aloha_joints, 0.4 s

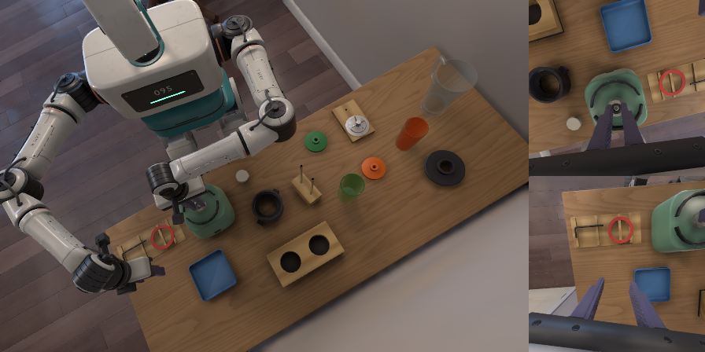R joints 105 30 -101 68 -77 91 -142, 571 -212 167, 0 0 -100, 2 100 0, 52. L joints 98 6 -90 90 -82 91 -91, 409 -41 141, 0 0 -100, 8 -100 0, 18. Torso joints 284. Base. Camera 712 188 1067, -33 -1 -95, 30 95 -11
[1.709, 0.109, -1.564, 1.571, -1.432, 1.592, -1.595, 0.14, 1.829, 0.518, -1.770, 1.186, -1.337, 1.591, -2.473, 0.41, 0.284, 0.000, 0.000, 0.000]

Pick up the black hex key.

[1.725, 0.112, -1.550, 1.566, -1.417, 1.609, -1.600, 0.14, 1.831, 0.555, -1.785, 1.250, -1.337, 1.571, -2.158, 0.22, 0.284, 0.000, 0.000, 0.000]
